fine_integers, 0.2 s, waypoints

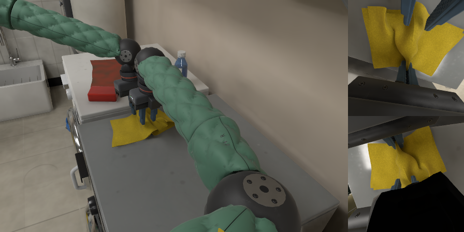R 643 467 54, -2 14 -99, 99 12 0, 28. L 631 562 30, 2 -14 -99, -99 -12 0, 4. Camera 409 -194 560, 36 73 -58, 90 -43 3
64323,46678,5355,-20096,-22691,-1471,2795,63120,56244,3038,22810,-20198,1661,357

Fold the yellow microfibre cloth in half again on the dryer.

64789,46586,5173,-20100,-22688,-1478,2795,63144,56224,3041,22813,-20195,1667,0
